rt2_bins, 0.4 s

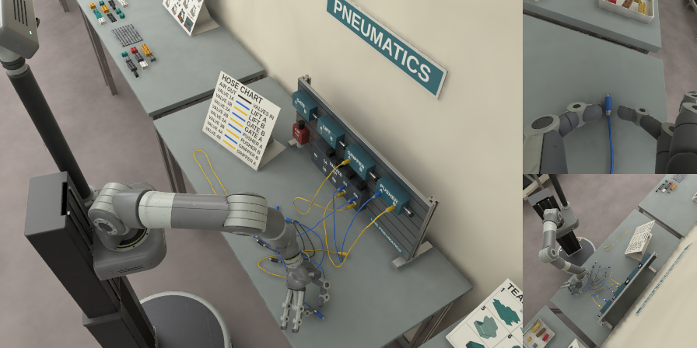R 601 -235 28, 25 -68 -69, -87 -46 14, 22, tips 0 -24 158, 30 122 159, 0 21 160, -30 124 157. Base. Camera 299 -835 1515, 14 63 -76, 97 -24 -2

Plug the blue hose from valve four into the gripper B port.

0 129 125 113 129 129 127 217 128 128 128 128 128 128 128 128 128 128 128 128 128 128 128
